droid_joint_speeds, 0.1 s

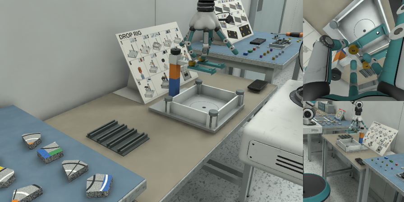R joints 29 16 108 0 56 -120, 489 -239 214, 0 0 -100, -1 100 0, 48, tips 0 -32 146, 113 -37 129, 19 26 147, -18 26 147, -111 -36 131. Torso joints 626. Base. Camera 36 642 471, 56 -71 -42, -79 -62 0

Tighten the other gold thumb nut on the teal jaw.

[0.00, 0.04, 0.02, 0.00, -0.07, 0.00, 0.70, 0.000, 0.000, 0.000, 0.000, 0.000, 0.000, 0.000, 0.000, 0.000, 0.000, 0.000, 0.000, 0.000, 0.000, 0.000, 0.000, 0.000, 0.000, 0.00]
